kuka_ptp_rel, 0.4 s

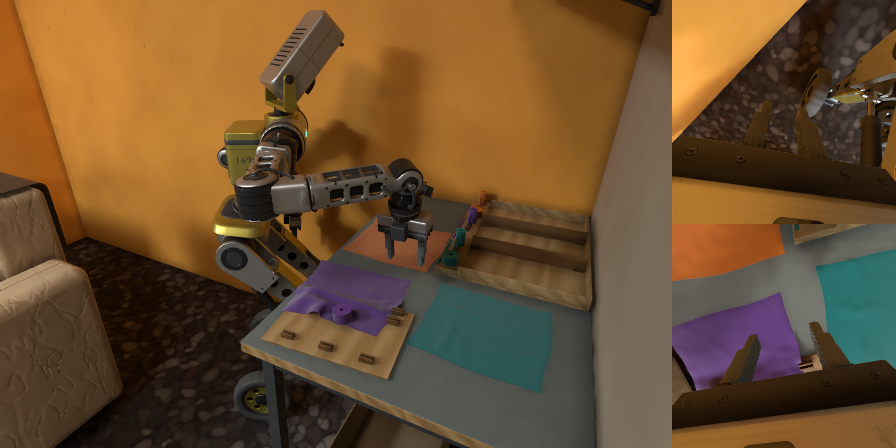R joints 83 95 -78 106 101 -86 -49, 351 -451 842, 11 18 -98, 87 -50 1, 62. L joints -62 15 0 125 0 -69 20, 30 288 510, -8 14 -99, 11 -98 -15, 30. Torso joints 264. Base. Camera 173 -1263 1321, 2 90 -44, 100 -3 -1

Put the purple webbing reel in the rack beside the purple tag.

R: PTP_REL {A1 3.29, A2 14.54, A3 -3.31, A4 2.98, A5 2.45, A6 -2.02, A7 -11.52}
L: PTP_REL {A1 -0.12, A2 0.03, A3 0.04, A4 0.25, A5 0.03, A6 -0.13, A7 0.00}
SET_torso({t1 -1.1})
